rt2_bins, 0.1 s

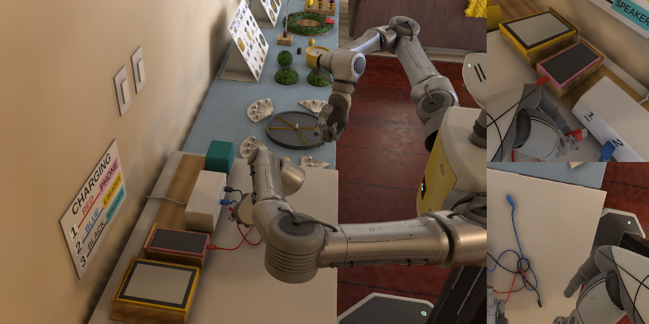R 419 -170 1044, 38 88 -29, -27 -20 -94, 17, tips 15 27 134, 16 74 135, 7 47 80, -11 43 72. L 624 -1 882, 34 -63 -70, -46 -76 46, 0, tips 19 -50 133, 16 -71 135, 7 -49 68, -11 -46 60. Base. Camera 461 921 1805, 12 -77 -63, -98 -17 2

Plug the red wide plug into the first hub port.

0 128 128 128 128 128 128 214 128 128 128 128 128 128 128 128 128 128 128 128 128 129 131 116 133 134 255 128 128 128 128 128 128 128 128 128 128 128 128 128 128 128
